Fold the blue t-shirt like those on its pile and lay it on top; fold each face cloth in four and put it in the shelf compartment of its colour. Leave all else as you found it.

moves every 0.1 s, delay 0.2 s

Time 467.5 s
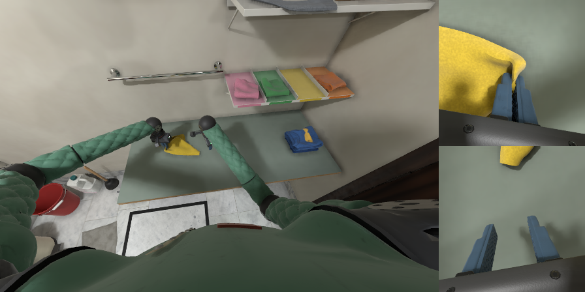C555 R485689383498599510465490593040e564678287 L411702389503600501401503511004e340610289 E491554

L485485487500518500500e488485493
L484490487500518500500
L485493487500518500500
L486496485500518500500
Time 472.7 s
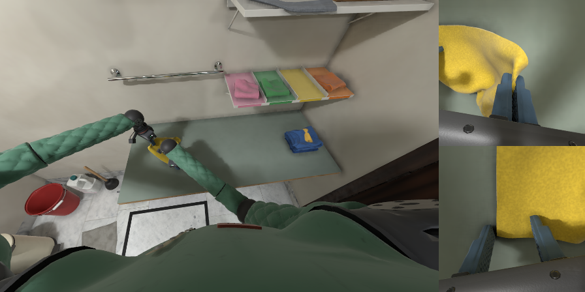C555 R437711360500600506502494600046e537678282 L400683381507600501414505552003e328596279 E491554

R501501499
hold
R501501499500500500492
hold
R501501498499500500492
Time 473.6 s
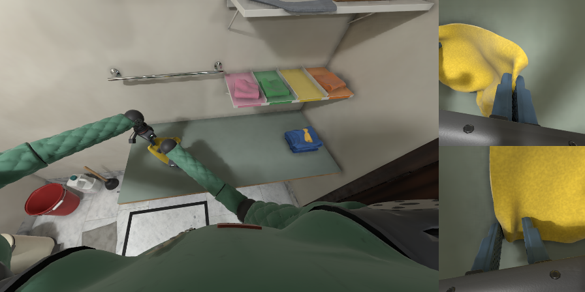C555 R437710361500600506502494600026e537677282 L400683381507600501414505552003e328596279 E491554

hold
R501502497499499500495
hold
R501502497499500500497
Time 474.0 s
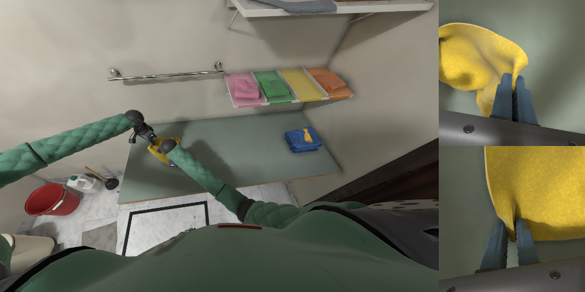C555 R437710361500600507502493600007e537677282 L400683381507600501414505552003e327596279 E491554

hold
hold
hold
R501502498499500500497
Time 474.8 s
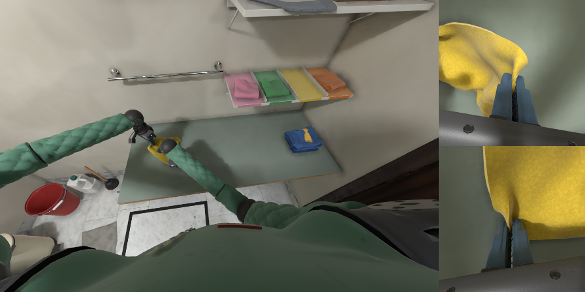C555 R437709360499600506502494600004e537677282 L400683381507600501415505553003e327595279 E491554

R514464507502498501500 L502489500503508502500
R518466510503498501500 L503488501503508502500
R518473511502498500500 L504491501503507502500
R515480510 L504494501502506501500
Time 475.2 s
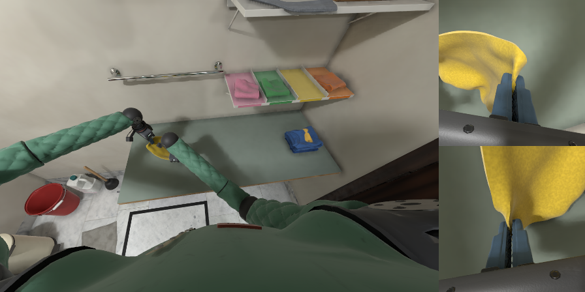C555 R442695364498600509500491600004e541677286 L400679381505600504421501561003e327593279 E491554

R510487507501499500500 L504496501502504501500
R506494503
hold
L501498498500501500500
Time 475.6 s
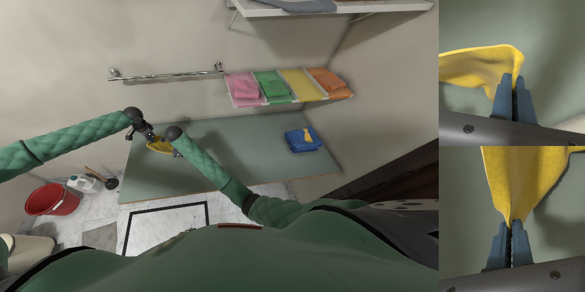C555 R446690367497599510499490599004e542676288 L400678382504600506424499565003e326593279 E491554

hold
hold
R502497500 L502498500
R507492503501500500500e503497510 L505496501501503501500
R513486508502499500500 L510493502502505501500
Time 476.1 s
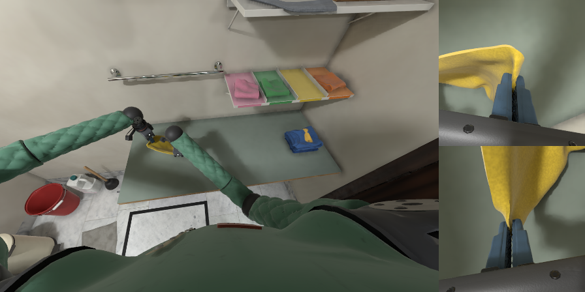C555 R446690367498599510499490599004e543676288 L400678382504600506425499566003e326593279 E491554

R520479513503498500500 L515489503503508502500
R524475516503498500500 L518486503504510503500
R526473518504498500500 L520485504505510503500
R526473518504498500500 L522485504505510502500
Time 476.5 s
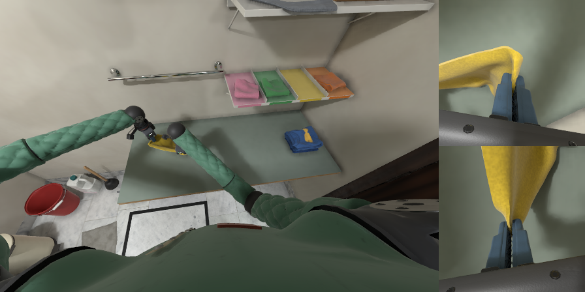C555 R452684371497599513497487599004e548675293 L405675383503600509431496572003e328592281 E491554

R526473517504498500500e515493520 L521485504504510502500
R527473518504497500500e516492521 L521485504504511503500
R525473519504497500500e514491520 L522485505504511503500
R525474518504498500500e513491519 L522485505505511504500
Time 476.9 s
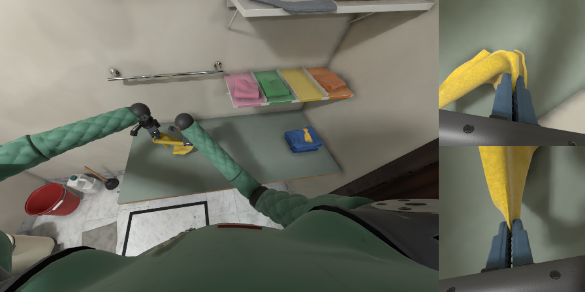C555 R462673379497598519494481598004e555673299 L413669385501599515442489581003e329592286 E491554

R526475518504498500500e514491518 L523485504505511504500
R528474519504498500500e515491519 L523484505505511505500
R527474519504498500500e515490519 L523482506505510505500
R528474519504498500500e516490518 L523482506504511505500
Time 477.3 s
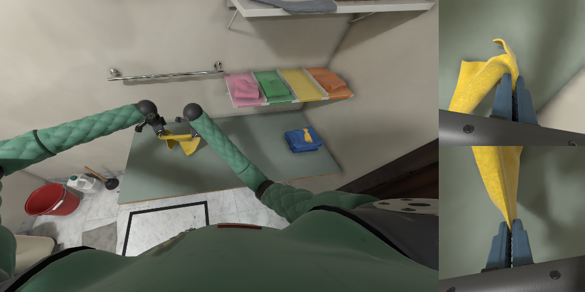C555 R472662387495597524490476597004e562670305 L422663387500598522456480588003e332591291 E491554

R528473519505498500500e516489518 L523482505504511506500
R527474518505498499500e515489518 L523482505505511506500
R526476517504499499500e514490516 L522483505505510505500
R524479516504499499500e513490515 L520483505504509505500
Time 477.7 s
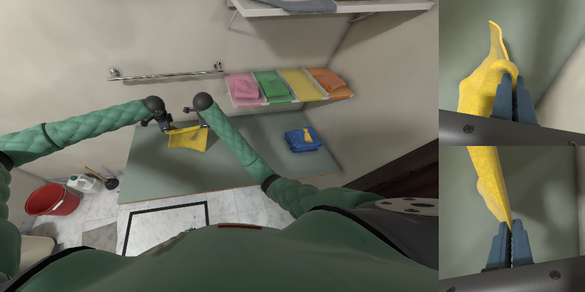C555 R481653394494596528488471595004e567668310 L431657390497596527470473591003e335590296 E491554

R520483512503499500500e511492511 L515487504503507504500
R515487508503499500500e508493509 L510491502502505503500
R509492504 L504495500501502502500
L500498499
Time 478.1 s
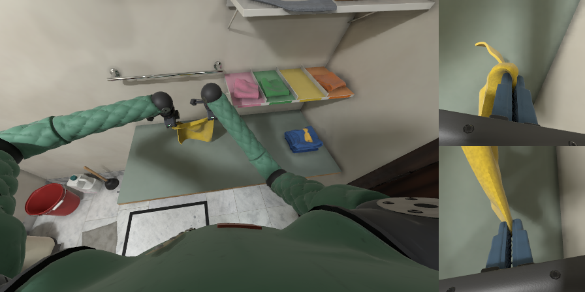C555 R490645400493594533486466593004e573664315 L440651392496594534484466593003e338588303 E491554

hold
hold
hold
hold
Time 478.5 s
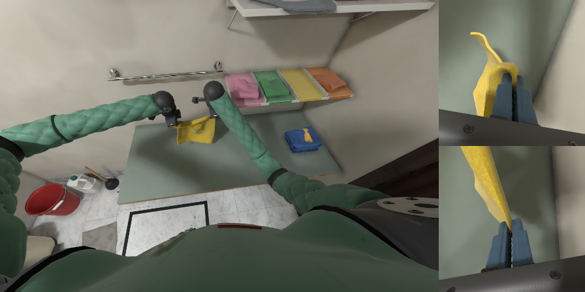C555 R491644401493594534485465593004e573664315 L441650392496594534485465593003e339588303 E491554

hold
hold
hold
hold
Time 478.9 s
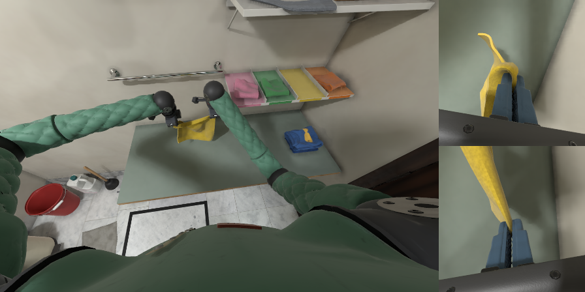C555 R491644401493594534485465593004e574664315 L441650392496594534485465593003e339588303 E491554

hold
hold
hold
hold
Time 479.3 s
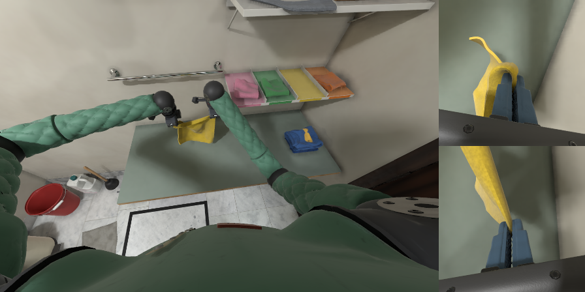C555 R491644401493594534485465593004e574664315 L441650392496594534485465593003e339588303 E491554

hold
hold
hold
hold
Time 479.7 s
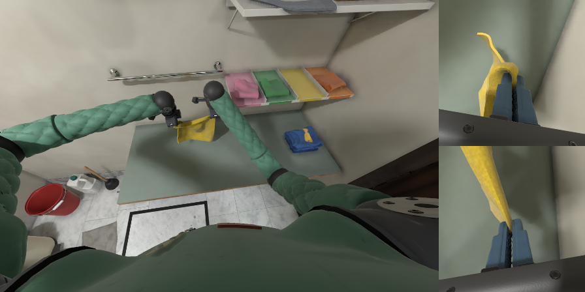C555 R491644401493594534485465593004e574664315 L441650392496594534485465593003e339588303 E491554

hold
hold
hold
hold
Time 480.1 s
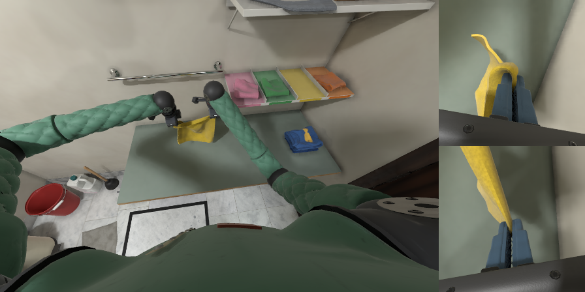C555 R491644401493594534485465593004e574664315 L441650392496594534485465593003e339588303 E491554

hold
hold
hold
hold
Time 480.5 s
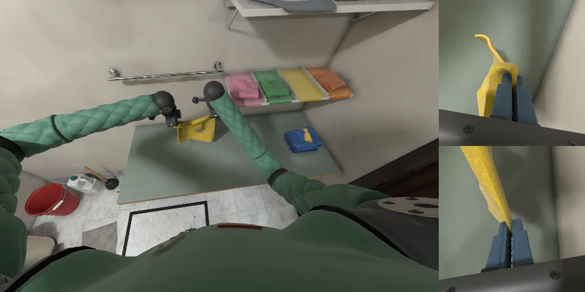C555 R491644401493594534485465593004e574664315 L441650392496594534485465593003e339588303 E491554

hold
hold
hold
hold
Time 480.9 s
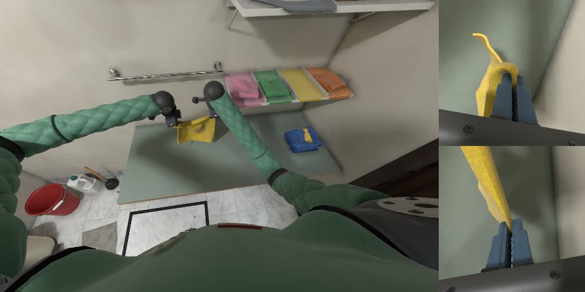C555 R491644401493594534485465593004e574664315 L441650392496594534485465593003e339588303 E491554

hold
hold
hold
hold
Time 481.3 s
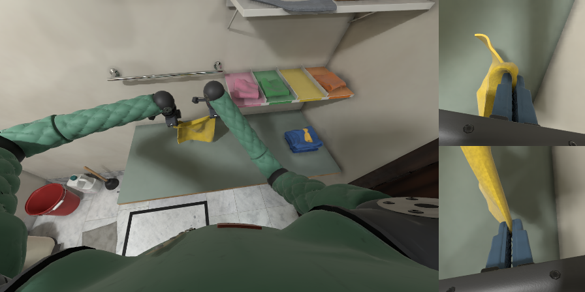C555 R491644401493594534485465593004e574664315 L441650392496594534485465593003e339588303 E491554

hold
hold
hold
L498500499500496500500
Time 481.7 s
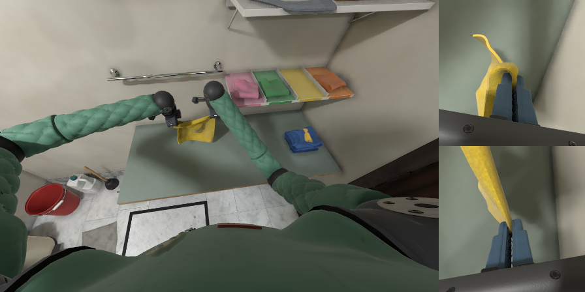C555 R491644401493594534485465593004e574664315 L441650392496594534485465593003e339588303 E491554

L498500499500492499500
L498499499500487498500e503503503
L498499499500484496500
L498499499499483495500
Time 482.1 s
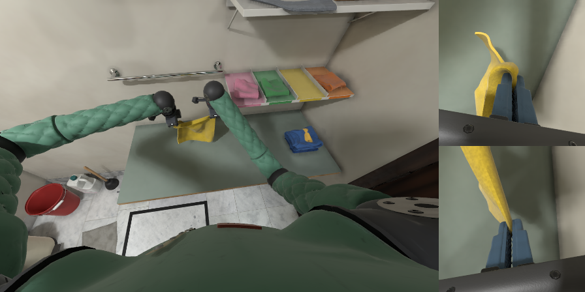C555 R491644401493594534485465593004e574664315 L441650393496594534478466591003e339589303 E491554

L498499498499483495500
L498499498500483495500
L498499499500483495500
L498499499500482495500
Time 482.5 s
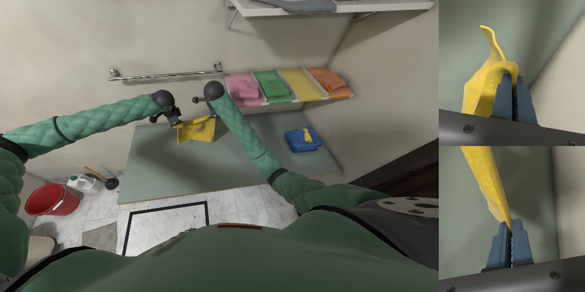C555 R491644401493594534485465593004e574664315 L441650392496594533458468585003e340591303 E491554

L498498499500482495500
L498497499500483495500
L499498499499482495500
L499499499499482495500
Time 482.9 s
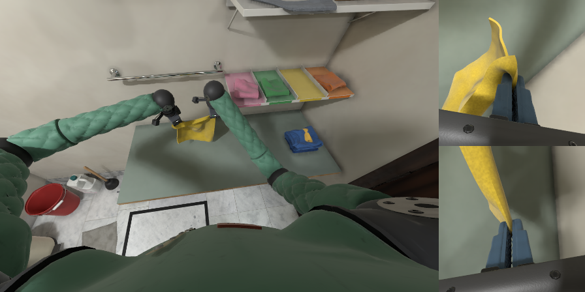C555 R491643401493594534486465593004e574664315 L441649393496594532437472572003e340594302 E491554

L499499499500483496500e504506502
L499498499500482495500
L499498499500482495500
L499498499500482495500
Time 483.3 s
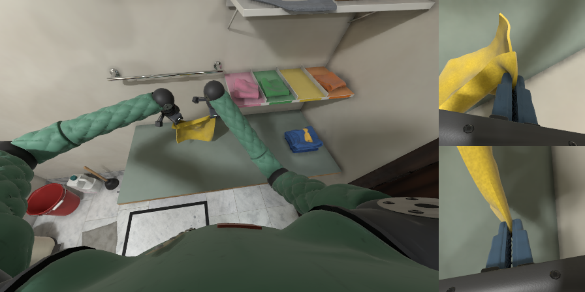C555 R492643401493594534486465593004e574664315 L440649393495595531418479553003e341597301 E491554

L499498498500483495500
L499497499500483495500
L499498499500483495500
L499498499500482495500
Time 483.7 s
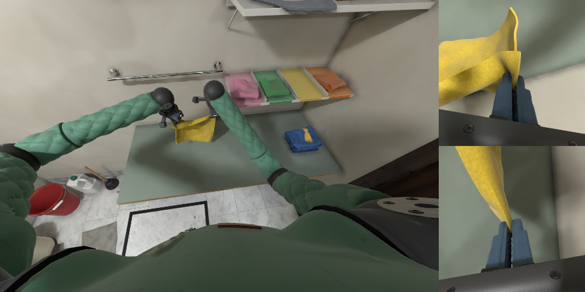C555 R492643401493594534486465593004e574664315 L440648392495595530407485534003e342600301 E491554

L499497498500482495500
L499497499500483495500e505505502
L499497499499483495500
L500497499500483496500
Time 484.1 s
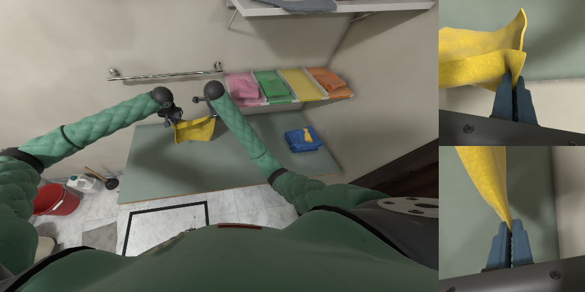C555 R492643401494594534486465593004e574664315 L440647392496596529401493507003e343603299 E491554

L500497498500483496500
L500497499500483495500
L500497499501483495500
L500497498501483496500
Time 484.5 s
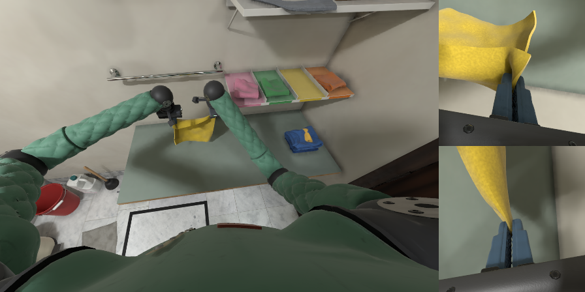C555 R492643401494594534486465593004e574664315 L439647392495596527401500483003e344606299 E491554

L500497498501483496500
L500497499501484495500
L500497499501483495500e504506500
L500497499501483496500
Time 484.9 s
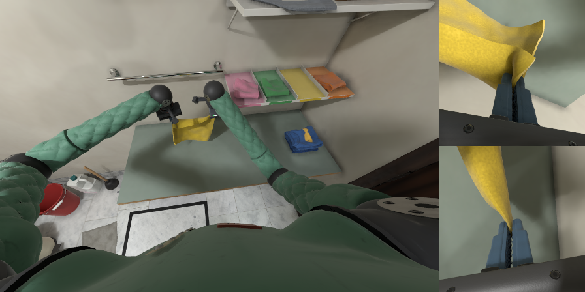C555 R492643401494594534486465593004e574664315 L439646392496596527409507460003e345610297 E491554

L500497499501483496500
L500498499500483495500
L500498499500483495500
L499497499501484496500
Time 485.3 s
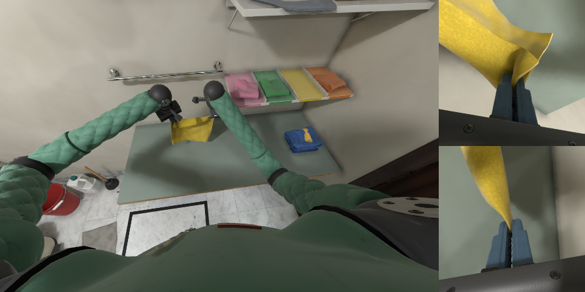C555 R492644401494594534486465593004e574664315 L438646392495596527420513442003e346611297 E491554

L499497499501483496500
L499497499501483496500
L499497499501483496500
L499497499501485496500e505506500
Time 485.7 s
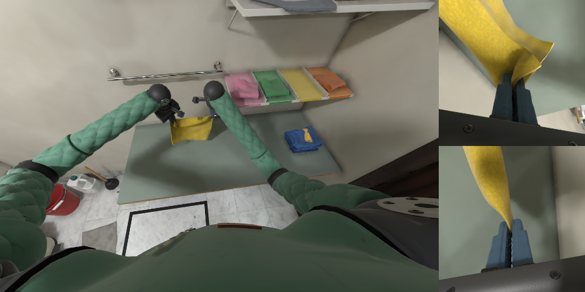C555 R492644401493594534486465593004e574664315 L438645392496596527439519423003e347616295 E491554

L499498499501486496500
L500498499500488497500
L500498499500492499500
L500497499500496500500
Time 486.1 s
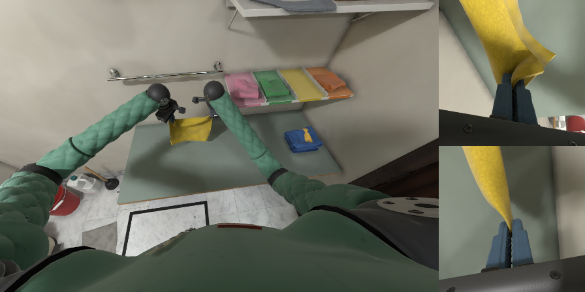C555 R491644401493594534486465593004e574664315 L437645392496596527458523412003e349619294 E491554

hold
hold
hold
hold
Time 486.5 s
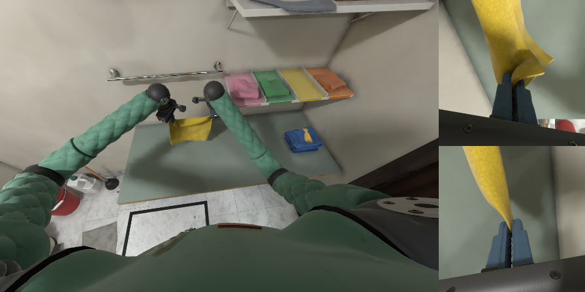C555 R491644401493594534486465593004e574664315 L437645392496596527463524410003e349619294 E491554

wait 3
L500500499
R503502499 L501507499501496500500
R504505497 L503514499502493499500
R504510495 L504522496502490498500
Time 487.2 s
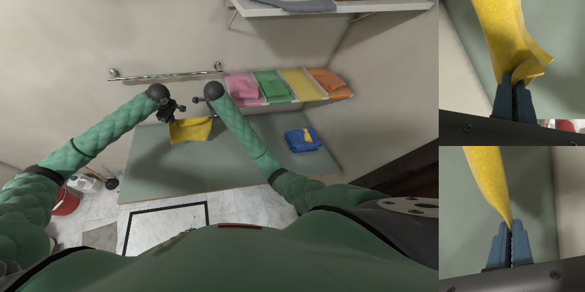C555 R491644401493594534486465593004e574664315 L437646392496596527465524410003e349620293 E491554

R504513491 L503526493502488497500e505516490
R504519485 L503527486502487497500
R505522479 L503524481502489498500
R505525477e512510479 L503524479502492499500
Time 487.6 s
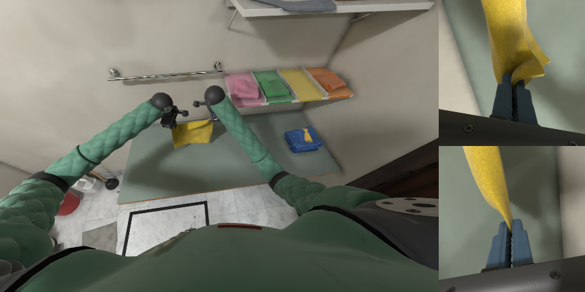C555 R492650398493594534486465593004e576667310 L438656390496596529481528406003e350626288 E491554

R505525477e512509479 L503524479501496499500
R506525478e511508479 L503523480
R506525477e511508478 L503523480
R505525477 L503523480
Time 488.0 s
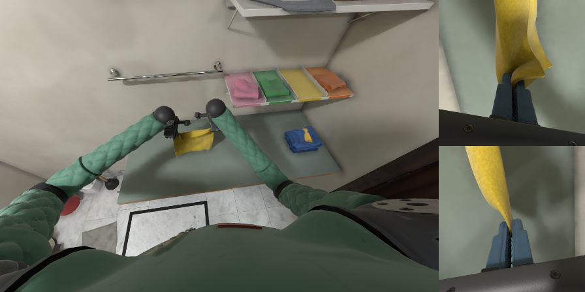C555 R494660390493594534486465593004e581671300 L440666382496595530488530405003e350632281 E491554

R505524476 L503521480
R505523477 L503520479
R505523477 L504519479e499506489
R505523477 L504520479e499505489
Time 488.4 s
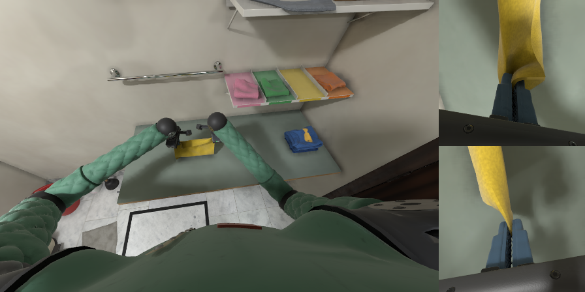C555 R495671380493594534486465593004e586675290 L441675374496595530488530405003e349635275 E491554

R505524477 L504519479e500506489
R505523477 L503519479e500506487
R506523476 L503519478e500506487
R506522476 L503517478e500505487
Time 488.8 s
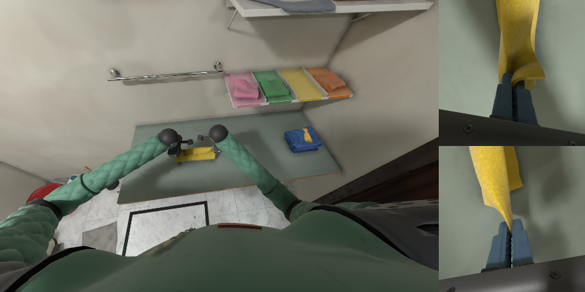C555 R496679373493594534486465593004e589677282 L442683367496595530488530405003e348637271 E491554

R505522477 L504516478e500506488
R504521476e510502481 L504515478e500506488
R505521474e511501481 L504517477e500506487
R506520473e512500479 L503516476e499504487
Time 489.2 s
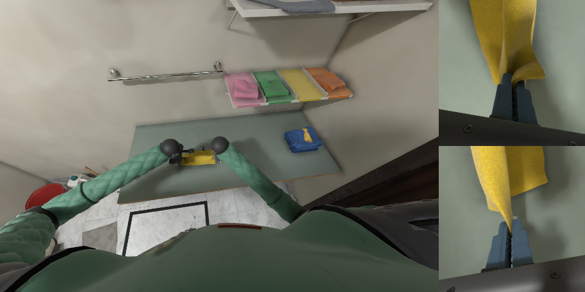C555 R498690362493594534486465593004e596679270 L444691358496595530488530405003e347640263 E491554

R507519472e511500477 L503515475e499504486
R507518471e511500476 L504514475e500504487
R507516471e511499477 L505513475e500505487
R506514472e510499480 L504511476e500504488
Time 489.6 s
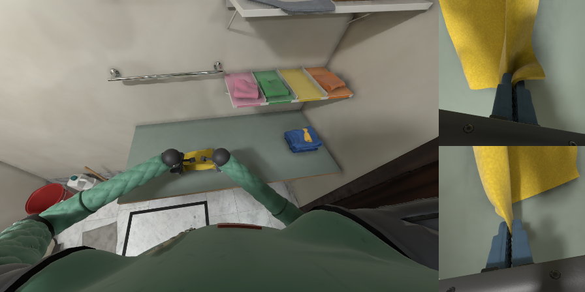C555 R500698352493594534486465593004e601679260 L445698348496595530488530405003e346641257 E491554

R505511475e508499483 L503508478e499502489
R504509481e505499487 L502505482e499501492
R504506486e504499491 L502503487e500501494
R503503492 L501502492e501501498
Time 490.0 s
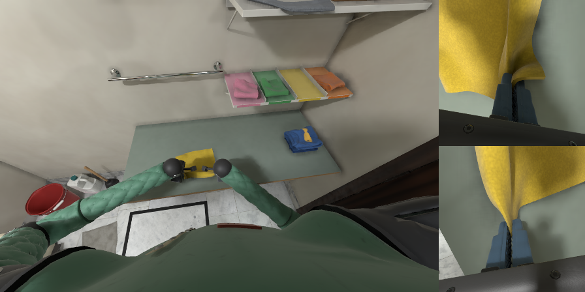C555 R501703342493594534486465593004e605678252 L446702340496595530488530405003e345642252 E491554

hold
hold
hold
R501493501497498499500 L500495501497497501500
R500485505494496499500 L499491502494495502500
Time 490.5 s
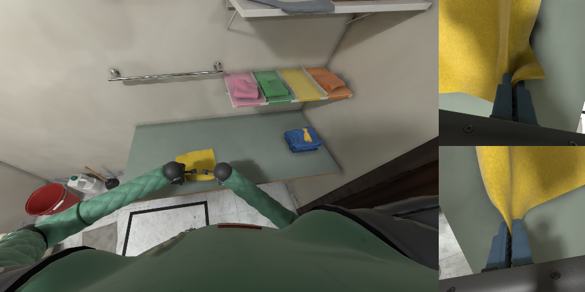C555 R501704340493594534486465593004e606678251 L447703338496595530488529405003e345642251 E491554

R499479510491495499500 L498488505491494502500
R497478514489495499500e484501534 L497488507490494501500
R495478518488497498500e477502539 L495488509490496499500
R494480521488499497500e472502541 L494488511490498497500
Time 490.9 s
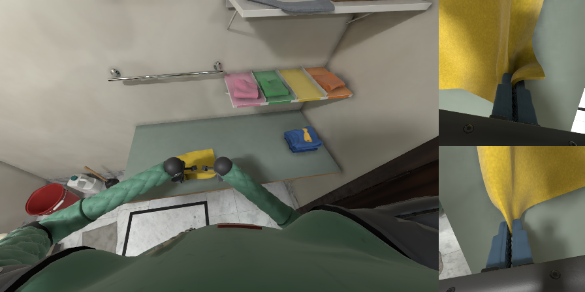C555 R501699343493596527481472594004e603678256 L446700339493597523493522403003e347643254 E491554

R493483523489500496500 L494490512490500497500
R493486524490500496500 L494492513491500497500
R493491526490499496500 L493494514491500497500
R493496528490499496500e474494539 L493497514491500497500
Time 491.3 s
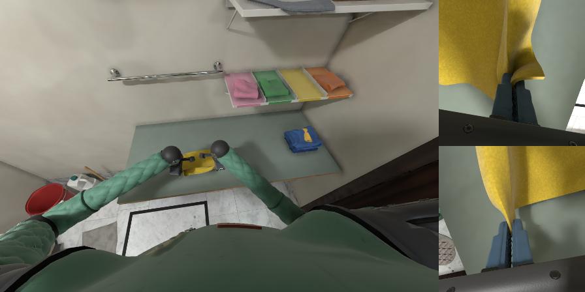C555 R498691352496599509478490597004e590679274 L444696344497600507498507400003e349642261 E491554

R492498528490500497500e488486551 L493498515491500496500
R493499528490500497500e503477561 L493500515491500496500
R495502527490500496500e505475559 L493502514492501497500
R494505526490500497500e498477551 L494504513492501497500
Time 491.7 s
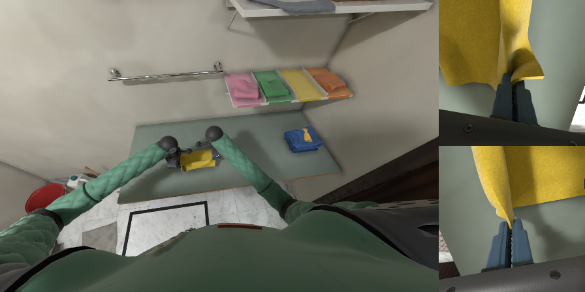C555 R494690364501600495478505597004e586674293 L441695350503600495498495400003e350641265 E491554

R493508525490500497500e492480545 L494506512491500497500
R493511524491500497500e488481540 L494507512491500497500
R493515522490500496500e484483534 L495509512491501497500
R494518519490500496500e485482532 L496510510491501497500
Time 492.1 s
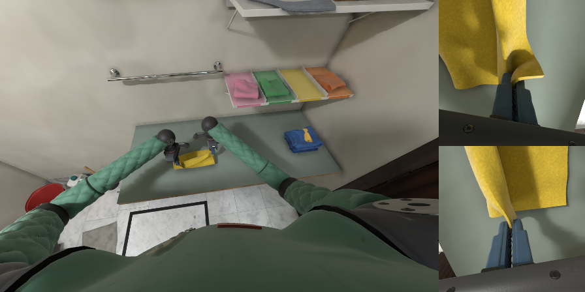C555 R490693374506598481478520596004e584666310 L438698356508598483498483401003e352642269 E491554

R496520515490500497500e489481531 L497511508491500497500
R498518511492501497500e492482528 L497510506492500497500
R500515507493501498500e493485522 L498509503494501497500
R501512504495500498500e493489517 L499506501496501498500
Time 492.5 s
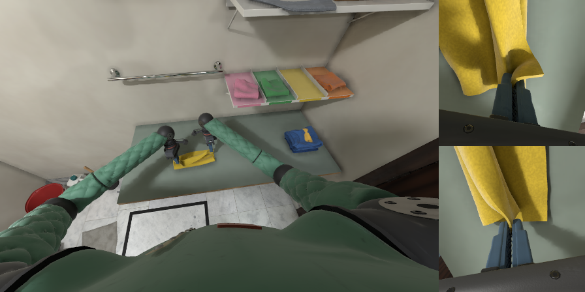C555 R487700381510595469479533592004e580661319 L437702359512595472497472404003e356643272 E491554

Re494493510
L500500499
R502499499 L500499498499500501500
L500500498
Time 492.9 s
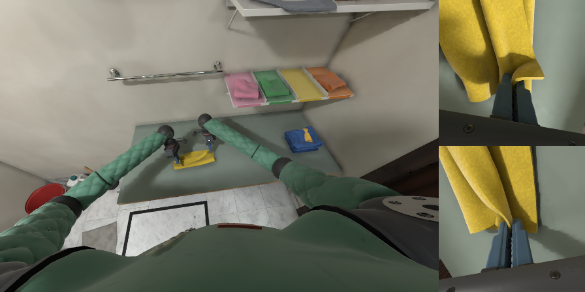C555 R487706383513592462480540590004e579656325 L436705361516593467495467406003e357644274 E491554

hold
R502499500499500500518 L500499499500501500519
hold
hold
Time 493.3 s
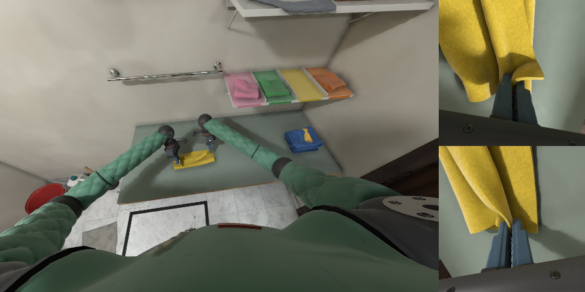C555 R487706383512592462480539590004e579657325 L436705361516593466496466406003e358644274 E491554

hold
hold
R500499499
L501499499
